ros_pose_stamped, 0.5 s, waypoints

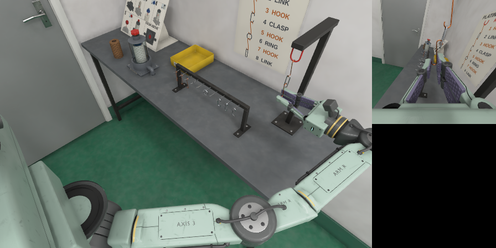R 857 -52 260, -1 100 0, 96 1 28, 12. Base. Camera 316 -281 738, 38 54 -75, 78 -62 -5
pose: {position: {x: 0.8569, y: -0.0522, z: 0.2604}, orientation: {x: -0.421, y: -0.568, z: -0.562, w: 0.429}}
gripper: {position: 0.0121}
base: {forward: 0.0000, left: 0.0000, turn_left: 0.000}

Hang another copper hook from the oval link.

pose: {position: {x: 0.8588, y: -0.0521, z: 0.2520}, orientation: {x: -0.422, y: -0.568, z: -0.561, w: 0.429}}
gripper: {position: 0.0095}
base: {forward: 0.0002, left: 0.0001, turn_left: 0.000}
